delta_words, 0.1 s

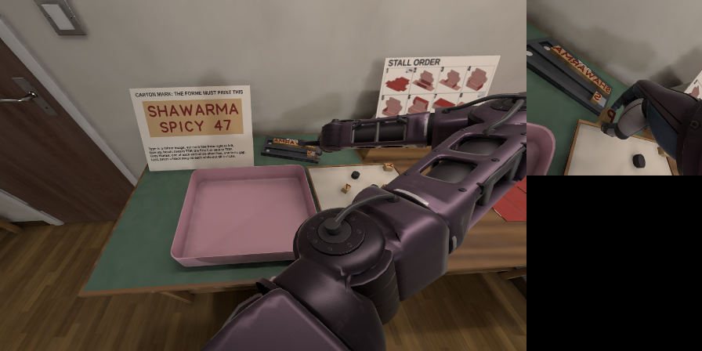R 201 432 484, 4 99 12, 27 -13 95, 14, tips 13 19 104, 13 54 105, 6 38 53, -9 34 48, -18 34 44. Base. Head -49 49. Camera 524, 0 75 66, 100 0 0

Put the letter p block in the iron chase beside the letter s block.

R left 18 down 19 away 51 tipaway 4 ccw 2 tipright 1 close 14t502519495i503482494m500500500r500501499l500501499 B500500500 E501500
